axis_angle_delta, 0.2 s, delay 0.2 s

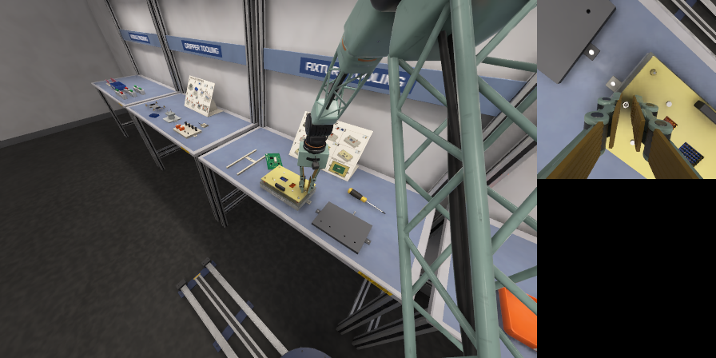R 698 350 947, 0 0 -100, -29 96 0, 16. Camera 55 246 1590, 66 32 -68, 43 -90 0

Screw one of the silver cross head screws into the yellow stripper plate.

position: 0.0 0.0 0.0; rotation: 0.07 0.02 -1.00 0.2; gripper: 0.0
